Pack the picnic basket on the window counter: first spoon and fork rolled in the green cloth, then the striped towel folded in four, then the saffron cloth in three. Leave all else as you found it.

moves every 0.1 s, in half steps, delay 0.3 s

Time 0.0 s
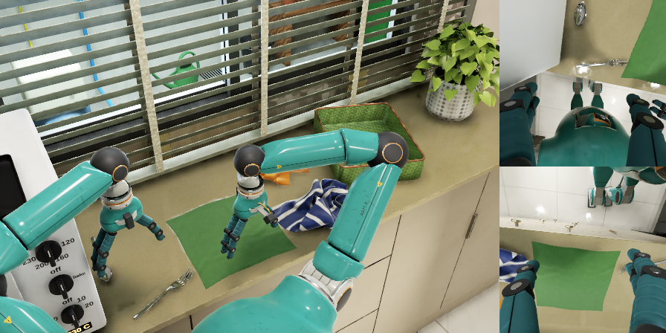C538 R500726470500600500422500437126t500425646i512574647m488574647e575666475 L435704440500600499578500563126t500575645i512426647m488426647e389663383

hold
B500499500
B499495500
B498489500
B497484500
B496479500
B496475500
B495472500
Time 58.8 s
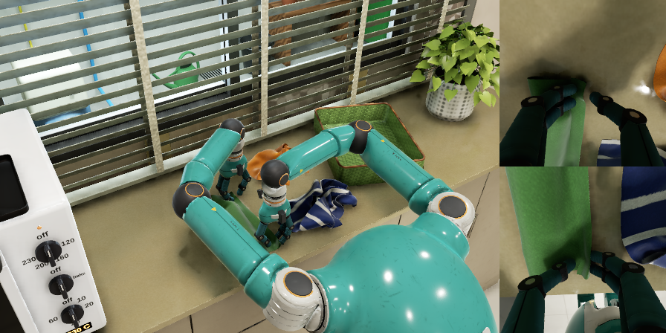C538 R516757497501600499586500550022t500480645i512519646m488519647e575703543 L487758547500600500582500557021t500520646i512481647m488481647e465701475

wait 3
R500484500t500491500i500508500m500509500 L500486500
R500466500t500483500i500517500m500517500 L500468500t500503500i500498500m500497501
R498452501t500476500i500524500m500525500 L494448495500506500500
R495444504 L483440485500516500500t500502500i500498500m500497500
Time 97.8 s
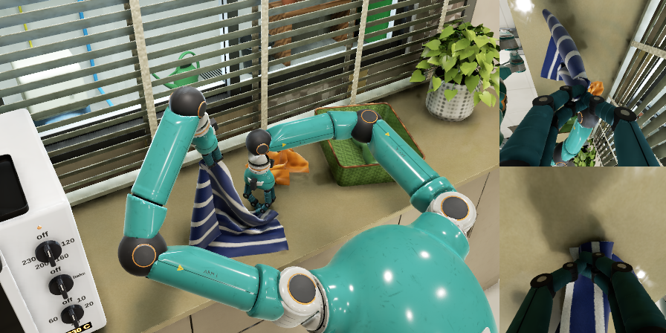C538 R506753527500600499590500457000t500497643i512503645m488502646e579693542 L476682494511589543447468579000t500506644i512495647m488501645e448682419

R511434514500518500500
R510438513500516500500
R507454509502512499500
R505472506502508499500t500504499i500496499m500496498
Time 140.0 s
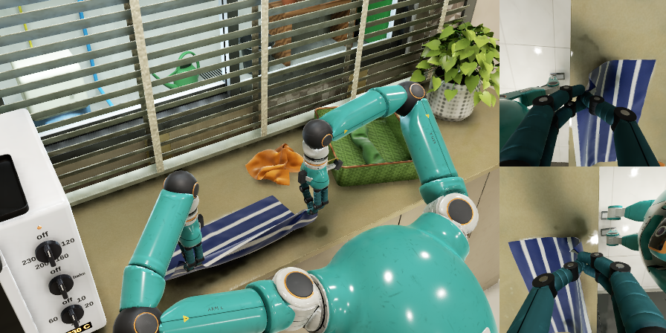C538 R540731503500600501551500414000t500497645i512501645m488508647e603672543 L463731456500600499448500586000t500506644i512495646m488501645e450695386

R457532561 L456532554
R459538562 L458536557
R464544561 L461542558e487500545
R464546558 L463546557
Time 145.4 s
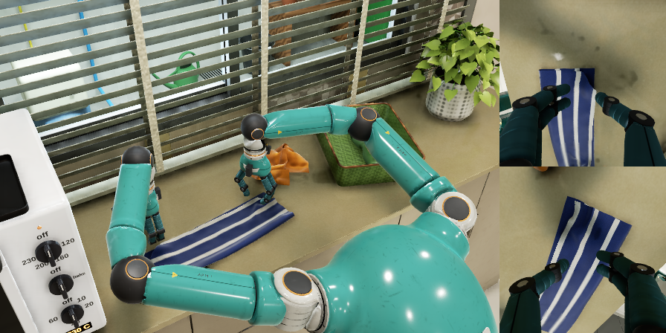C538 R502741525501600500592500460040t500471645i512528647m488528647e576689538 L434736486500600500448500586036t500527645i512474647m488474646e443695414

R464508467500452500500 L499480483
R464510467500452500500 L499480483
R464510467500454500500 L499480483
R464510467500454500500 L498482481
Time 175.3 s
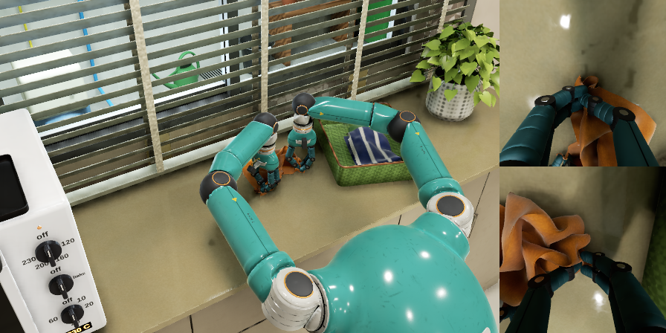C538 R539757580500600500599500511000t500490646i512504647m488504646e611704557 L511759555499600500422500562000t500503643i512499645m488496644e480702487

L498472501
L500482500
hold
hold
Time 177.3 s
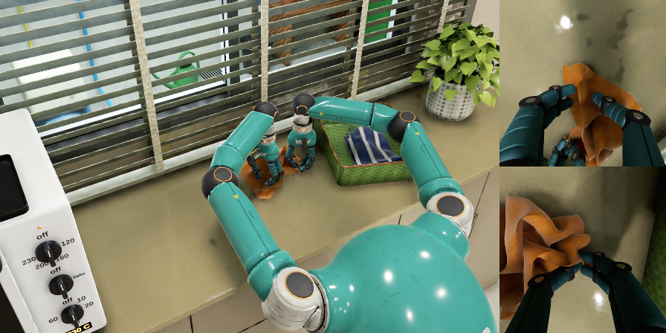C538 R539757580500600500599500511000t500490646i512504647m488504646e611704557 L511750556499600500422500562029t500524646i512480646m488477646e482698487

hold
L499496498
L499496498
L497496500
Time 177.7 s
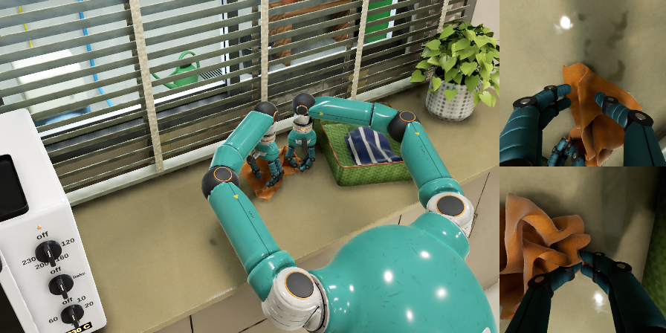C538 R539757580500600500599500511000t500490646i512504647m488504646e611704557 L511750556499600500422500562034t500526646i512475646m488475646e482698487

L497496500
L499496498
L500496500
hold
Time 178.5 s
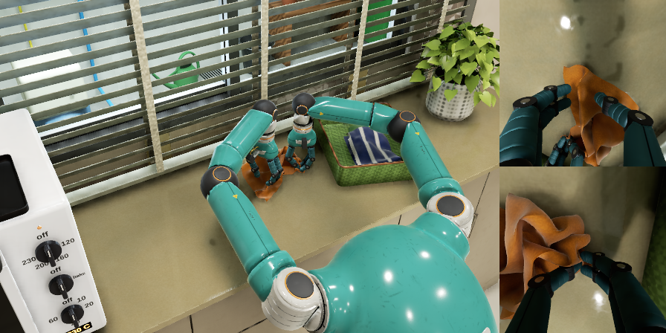C538 R539757580500600500599500511000t500490646i512504647m488504646e611704557 L510748555499600500422500562034t500526646i512475646m488475646e481697486

L499508498t500498499i500501500m500501500
L499516496t500494498i500503499m500504499
L500524490t500498500i500501500m500501500
L501530489499498498500t500495499i500503499m500504499
L498532491t500502501i500500501m500499501
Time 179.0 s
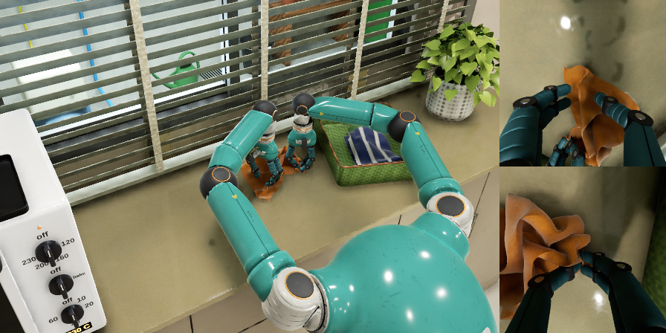C538 R539757580500600500599500511000t500490646i512504647m488504646e611704557 L510749555499600500422500562033t500525645i512475646m488475646e481697486

L499530496e494506495
L500526497
L500522500
L498516501
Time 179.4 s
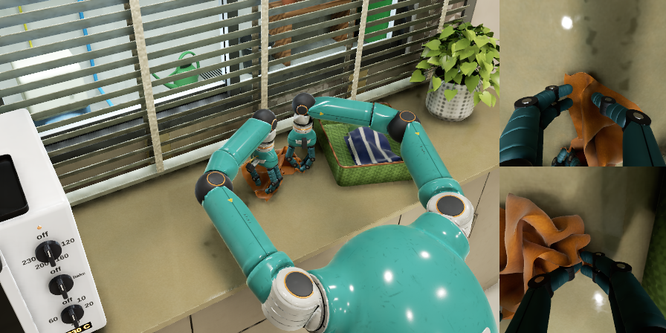C538 R539757580500600500599500511000t500490646i512504647m488504646e611704557 L510755552500600500421500561027t500522645i512477646m488477646e478700485

L500512500
hold
hold
hold
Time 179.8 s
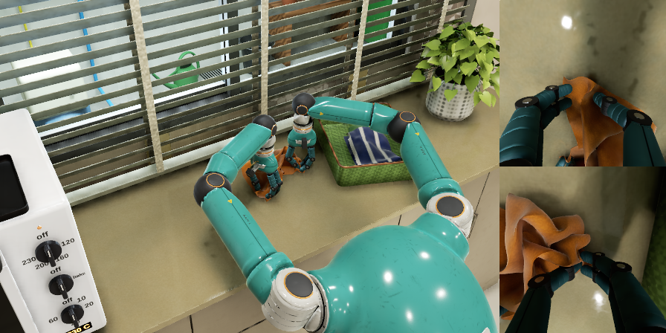C538 R539757580500600500599500511000t500490646i512504647m488504646e611705557 L510759552500600500421500561030t500524645i512477647m488476647e477701485

Li500499500
L498510501
hold
Lt500497500i500503500m500504500
Lt500496500i500504500m500505500
hold
L500508500t500496500i500504500m500505500
Lt500496500i500504500m500504500
Lm500504500
L498510501t500497501i500504501m500504501
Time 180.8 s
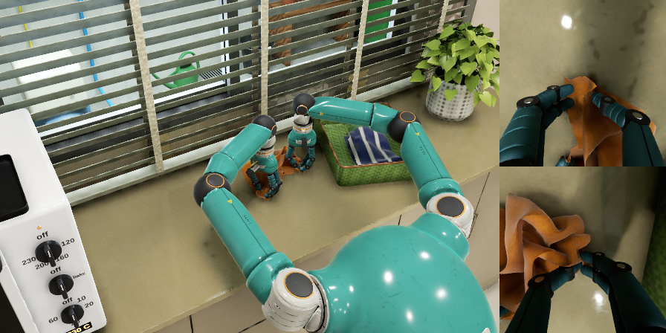C538 R539757580500600500599500511000t500490646i512504647m488504646e611705557 L510759552500600500421500561024t500521645i512480646m488480646e477701485

Lt500497501m500504501
Lt500497501i500504501m500504501
L500510500t500496500i500505500m500505500
Lt500495500i500505500m500505500
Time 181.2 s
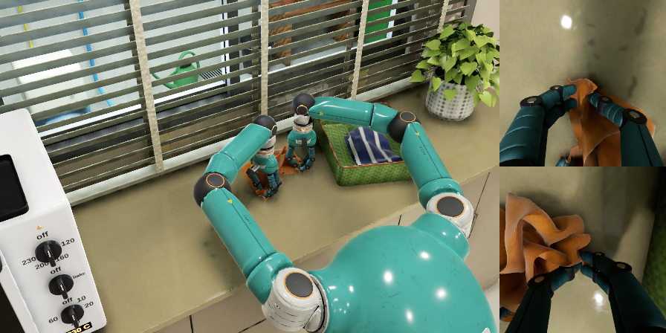C538 R539757580500600500599500511000t500490646i512504647m488504646e611705557 L510759552500600500421500561015t500517645i512484646m488485646e477701485

Lt500495500i500505500m500505500
Lt500496500i500504500m500505500
Lt500496500i500504500m500505500
Lt500496500i500504500m500505500
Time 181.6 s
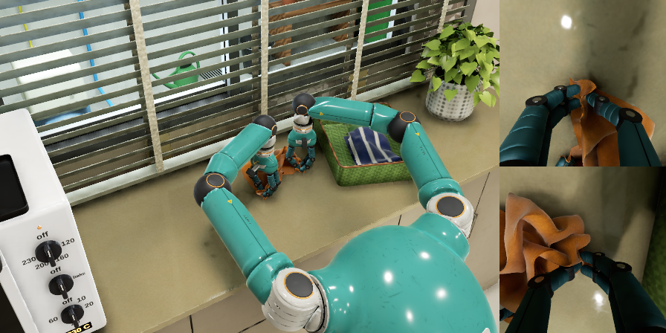C538 R539757580500600500599500511000t500490646i512504647m488504646e611705557 L510759552500600500421500561006t500513645i512489646m488490647e477701485

Lt500501500i500505500m500505500
Li500506500m500502500
L498510501t500500499i500506499m500501499
Li500506499
Lt500495498i500503498m500505498
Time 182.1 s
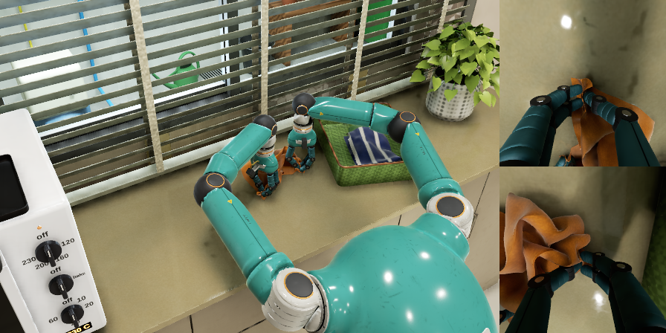C538 R539757580500600500599500511000t500490646i512504647m488504646e611705557 L510759552500600500421500561000t500510646i512492647m488494647e477701485

Lt500491497i500505497m500508497
Lt500487495i500508496m500511496
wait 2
R502500503500498497500 L499498498
R502488503500492497500 L498486497
R502466503500486500500 L498464497500502500500
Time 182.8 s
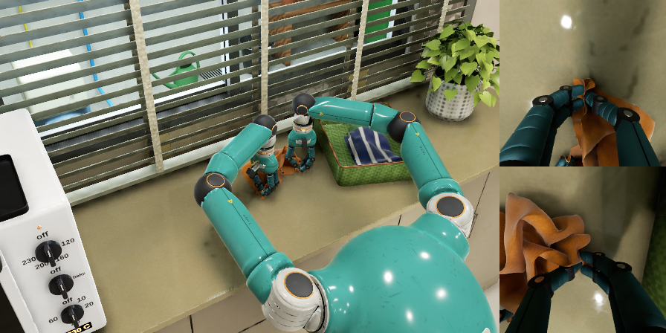C538 R539757580500600500599500511000t500490646i512504647m488504646e611705557 L510759552500600500421500561000t500511645i512495647m488496647e477701485

R501446502500480500500 L498444494
R502436499500474500500 L497434487500502500500
R499432498500468500500 L497432482500502500500e499458486
R498428497500466500500 L498428481
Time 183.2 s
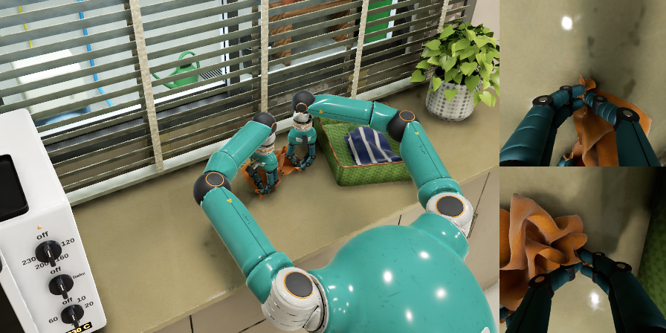C538 R540754581501600500599499517000t500491646i512504647m488503646e610703557 L510755552500600500421500562000t500511646i512495647m488496647e477700484

R499428496500464500500 L498426478
R499430496499464498500 L497430480
R498428497500464500500e482460483 L498428478
R495428496501464502500e486452478 L500428477500496500500
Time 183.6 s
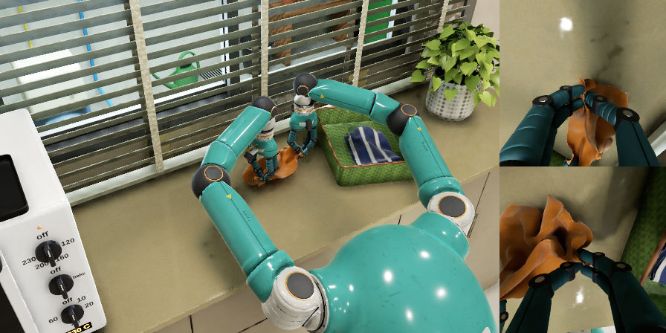C538 R540739581500600500592499539000t500491646i512504647m488503646e608696555 L509740549500600500422500563000t500511646i512495647m488496647e477691481

R495428496502464503500e487452477 L503428478500492500500
R490430497506466505500e489452476 L508432478502486499500
R484432499509468508500 L512432476503482500500
R483434501510468510500 L515434473503480500500
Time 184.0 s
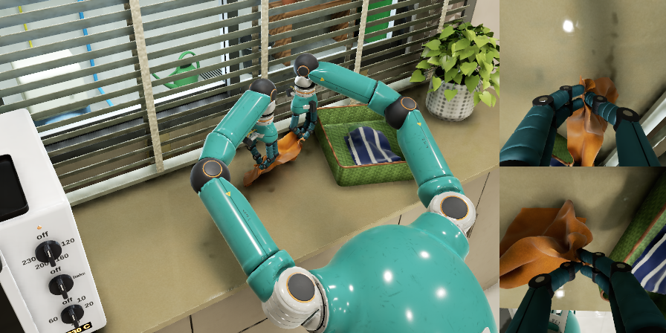C538 R539723580500600501578499563000t500491646i512504647m488503646e605688551 L509724544500600500421500562000t500511646i512495647m488496647e477684478

R484434499511466511500 L516432475503478498500e511462481
R483434498511466511500 L514434476503478498500e514460479
R482436499510468510500 L514436476503478498500
R479444496512468509500 L519446475502474499500
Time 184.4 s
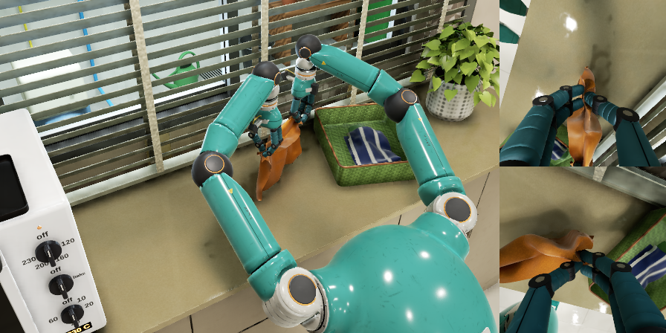C538 R536707579494600506559499580000t500491646i512504647m488503646e602679546 L511708538500600502414499551000t500511646i512495647m488496647e479676475

R474452492513466507500 L523452477503472498500
R473462491512466506500 L525460480502468496500
R471466489512466506500 L525466480502466496500
R469468489512466506500 L527470482502466496500
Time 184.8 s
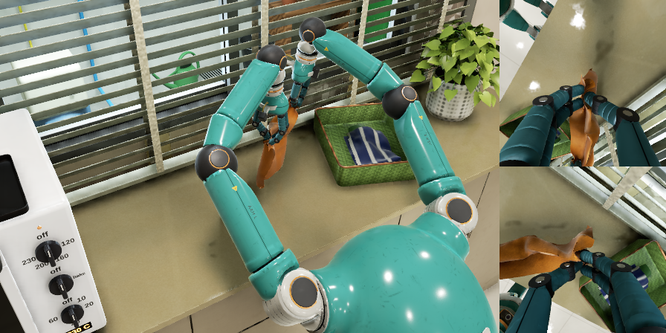C538 R532693579484598512537495593000t500491646i512504647m488503646e599674542 L515694533501600505406499535000t500511646i512495647m488496647e482669471

R469470489514466505500 L528468481502466496500
R470472488512468503500 L527470482502466496500e515474483
R473474488511472504500 L525472483502470496500
R480478490508478504500 L519480488502478496500
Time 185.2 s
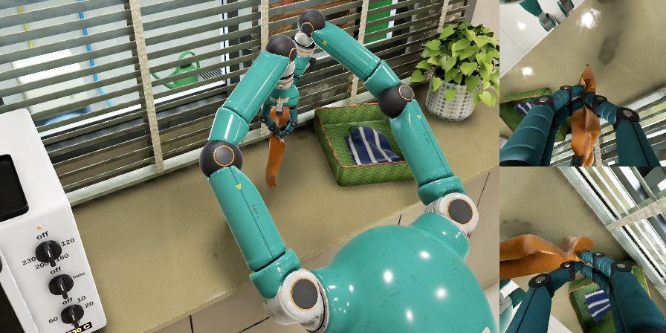C538 R526685577476596515512487598000t500492646i512504647m488503646e595671538 L521686529502600507401501510000t500511646i512495647m488496647e485664468

R488488497504486502500 L512488493500486497500
R493494501501492502500 L505494496500492500500
R497498500 L502498499
hold
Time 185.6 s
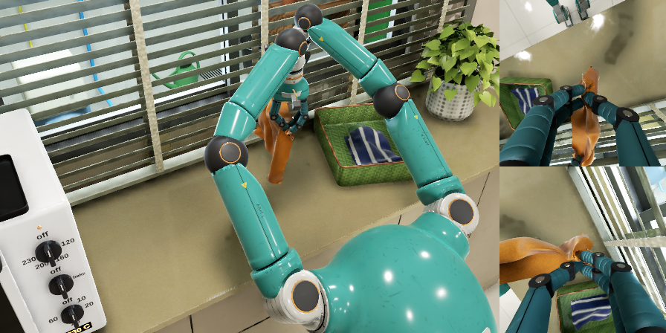C538 R520680574470594518491479597000t500492646i512504647m488503646e591668535 L526680525503599510401504488000t500511646i512495647m488495647e488659465

hold
hold
hold
hold
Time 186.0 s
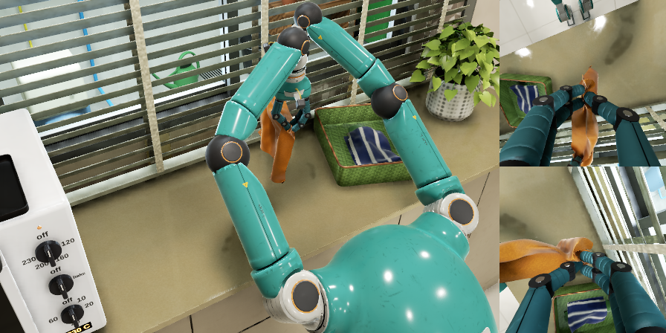C538 R519679574469594517488478597000t500492646i512504647m488503646e590668534 L527680525503599510401504484000t500511646i512495647m488495647e488659465

hold
hold
hold
hold
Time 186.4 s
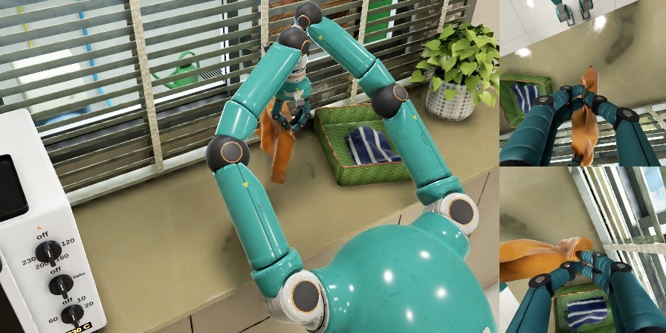C538 R519679574469594517488478597000t500492646i512504647m488503646e590668534 L527680525503599510401504485000t500511646i512495647m488495647e488659465

hold
hold
hold
hold
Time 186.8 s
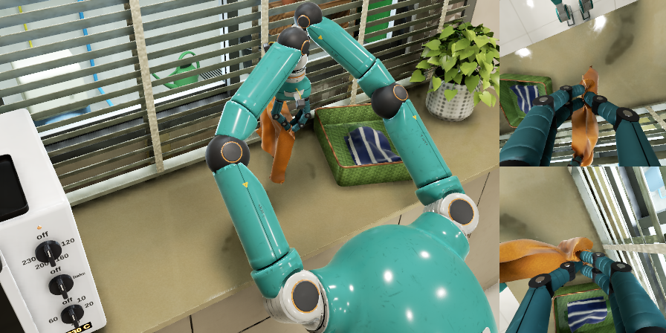C538 R519679574469594517488478597000t500492646i512504647m488503646e590668534 L527680525503599510401504485000t500511646i512495647m488495647e488659465

hold
hold
hold
hold
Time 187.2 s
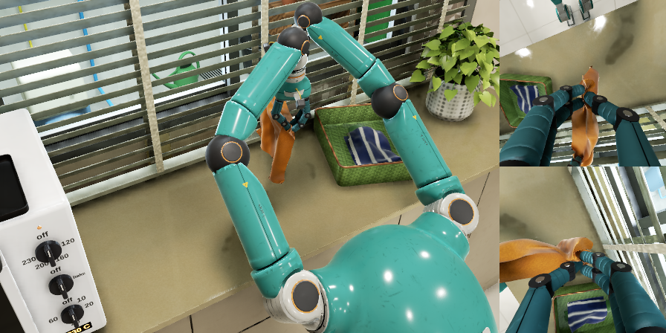C538 R519679574469594517488478597000t500492646i512504647m488503646e590668534 L527680525503599510401504485000t500511646i512495647m488495647e488659465

hold
hold
hold
hold
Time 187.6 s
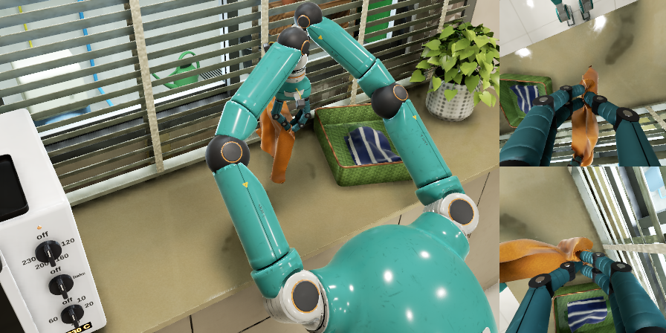C538 R519679574469594517488478597000t500492646i512504647m488503646e590668534 L527680525503599510401504485000t500511646i512495647m488495647e488659465

hold
B500499500
B500496500
B500492500
B500488500
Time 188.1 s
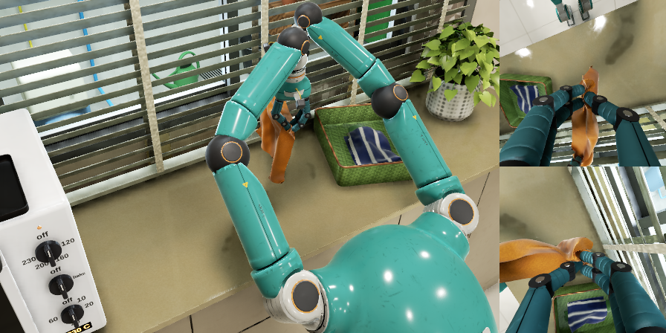C538 R519679574469594517488478597000t500492646i512504647m488503646e590668534 L527680525503599510401504485000t500511646i512495647m488495647e488659465

B500484500
B500481500
B500479500
B500476500
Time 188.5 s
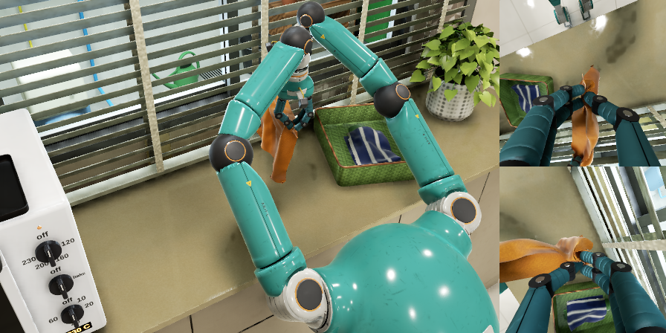C538 R521679575469594517488478597000t500492646i512504647m488503646e592668536 L529680526503599510401504485000t500511646i512495647m488495647e491659467

B500473499
B501470499
B501468500
B500466500
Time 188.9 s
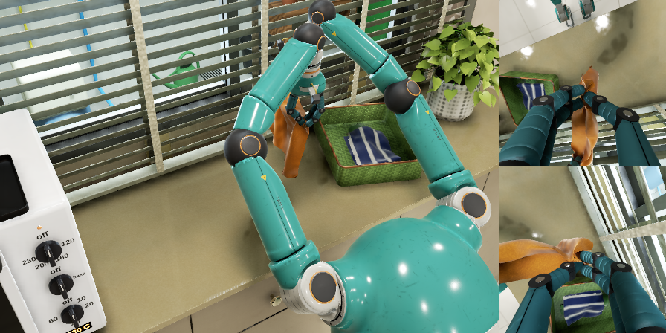C538 R529679580469594517488478597000t500492646i512504647m488503646e600668540 L537680531503599510401504485000t500511646i512495647m488495647e499659472

B500465500
B500464500
B500463500
B500462499
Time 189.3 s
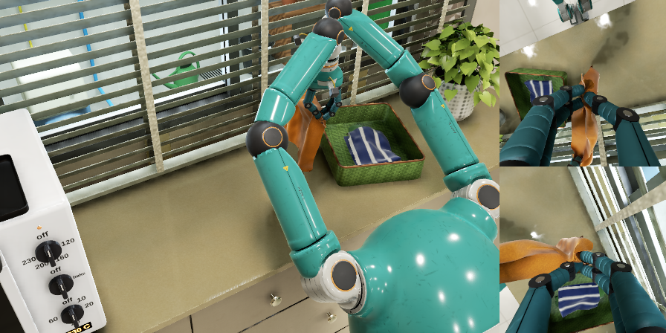C538 R542679588469594517488478597000t500492646i512504647m488503646e613668548 L549680539503599510401504485000t500511646i512495647m488495647e511659479

B500462499
B500462500
B501462500
B501463500
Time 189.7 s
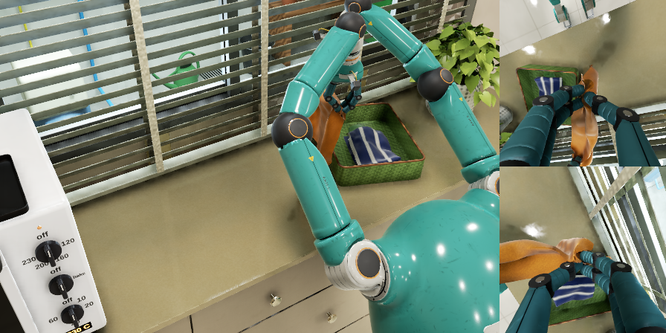C538 R556679596469594517488478597000t500492646i512504647m488503646e627668556 L564680547503599510401504485000t500511646i512495647m488495647e525659487

B500465500
B500466500
B500468499
B500470499
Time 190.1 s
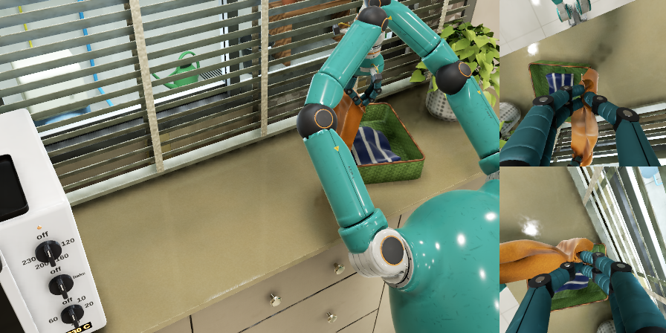C538 R571679605469594517488478597000t500492646i512504647m488503646e641668565 L578680556503599510401504485000t500511646i512495647m488495647e540659496

B500472500
B500475500
B500478500
R499500498 B500481500
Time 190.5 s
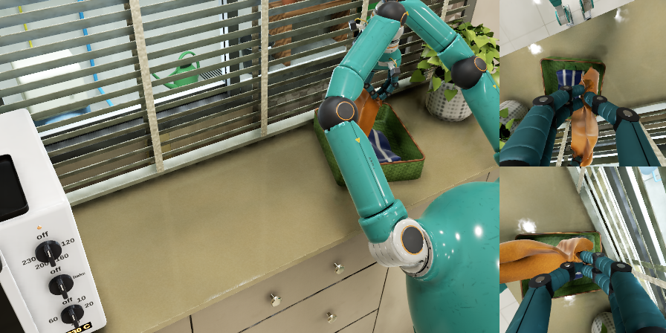C538 R583679612469594517489478597000t500492646i512504647m488503646e654668572 L591680563503599510401504485000t500511646i512495647m488495647e552659503

B501484500
B501488500
B500491500
B500495500
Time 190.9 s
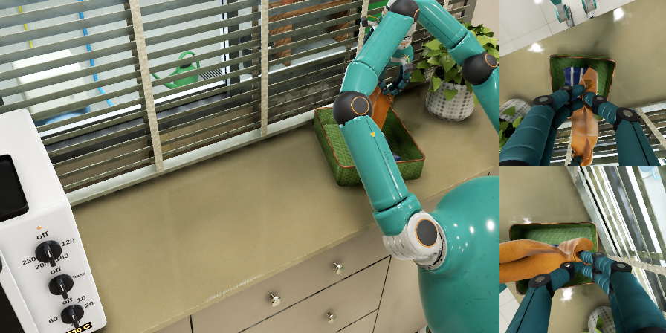C538 R592679617469594517489478597000t500492646i512504647m488503646e663668577 L600680568503600510401504485000t500511646i512495647m488495647e561659508

hold
hold
hold
hold
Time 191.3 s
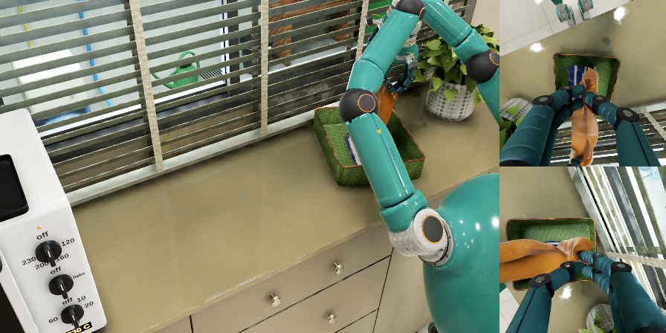C538 R596679619469594517489479597000t500492646i512504647m488503646e666668579 L603680570503600510401504485000t500511646i512495647m488495647e565659511

hold
hold
hold
hold
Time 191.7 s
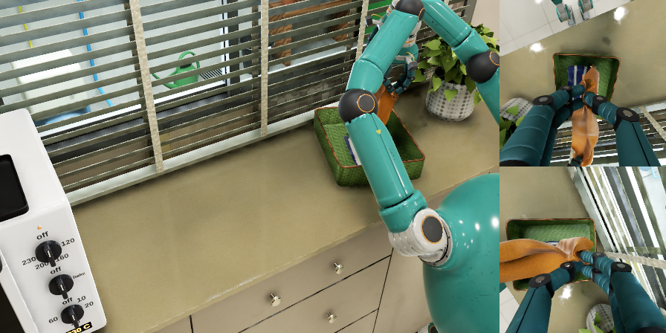C538 R595679619469594517489478597000t500492646i512504647m488503646e666668579 L603680570503599510401504485000t500511646i512495647m488495647e564659511

hold
hold
hold
hold
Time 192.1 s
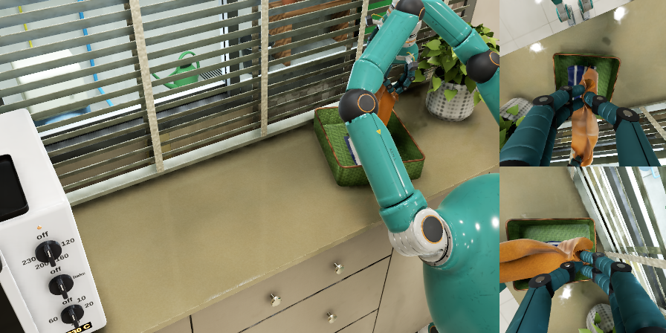C538 R595679619469594517489478597000t500492646i512504647m488503646e666668579 L603680570503599510401504485000t500511646i512495647m488495647e564659511

hold
hold
hold
hold
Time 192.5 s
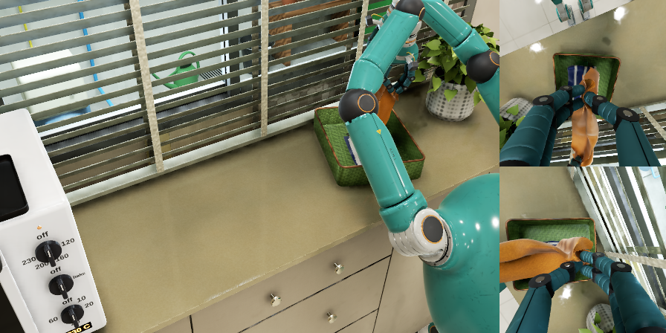C538 R595679619469594517489478597000t500492646i512504647m488503646e666668579 L603680570503599510401504485000t500511646i512495647m488495647e564659511

hold
hold
R494510505 L494510505498500501500
R487522510 L487522510496500501500
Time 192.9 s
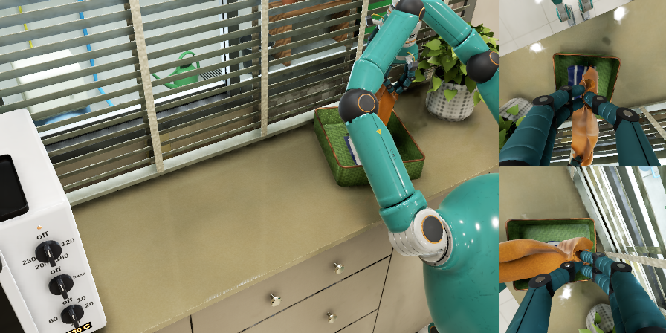C538 R595679619469594517489478597000t500492646i512504647m488503646e666668579 L603680570503599510401504485000t500511646i512495647m488495647e564659511

R477538520 L476538518494500502500
R470550526 L470550526491500502500
R468558527 L466560528491500502500
R472560526499500498500 L472562526492500503500
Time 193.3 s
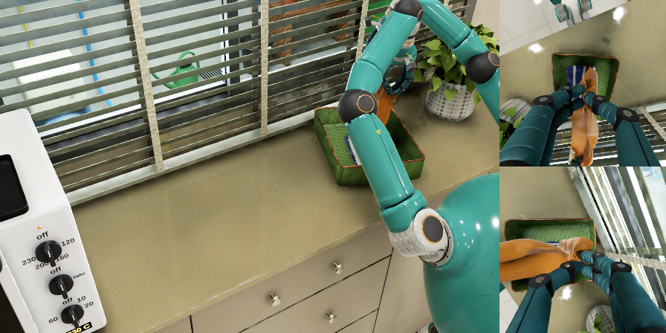C538 R594681620469594517489479597000t500492646i512504647m488503646e665669580 L602682571502600508401503485000t500511646i512495647m488495647e564660512

R487558523498500494500 L487558520494500502500e491522515
R502556516495500491500 L505554514496500501500e496516511
R520552510494500489500 L522552508
R532546506495500486500 L535548509
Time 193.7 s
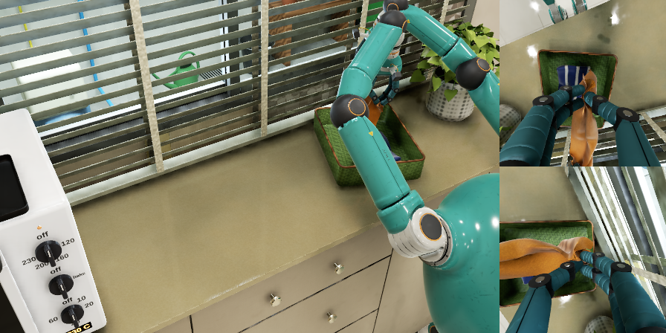C538 R588693626470594516488479597000t500492646i512504647m488503646e660676581 L595694577500600502401501485000t500511646i512495647m488495647e560666516

R543542507492500486500 L542542508
R546540507492500486500 L548538506
R549538508492500486500 L552538508
R549538508492500486500 L552538508
